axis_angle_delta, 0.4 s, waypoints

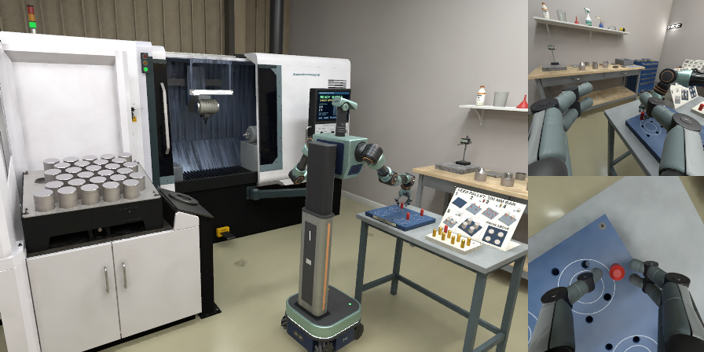R 694 -102 69, 24 24 -94, 81 -58 6, 38, tips 0 -28 145, 12 27 146, -12 27 146. L 558 203 328, 80 -60 0, -59 -80 -1, 66, tips 0 42 145, 12 -41 147, -12 -41 147. Base. Camera -1686 -1492 926, 59 77 -25, 80 -60 2

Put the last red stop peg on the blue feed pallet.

right position: -0.4 -0.9 3.9; rotation: 0.57 -0.33 -0.75 0.6; gripper: 3.8; thumb: 0.0 0.0 0.0; index: 0.0 0.0 0.0; middle: 0.0 0.0 0.0
left position: 0.0 0.0 0.0; gripper: 6.7; thumb: 0.0 0.1 0.0; index: 0.0 -0.1 0.0; middle: 0.0 -0.1 0.0
base: 0.0 0.0 0.0
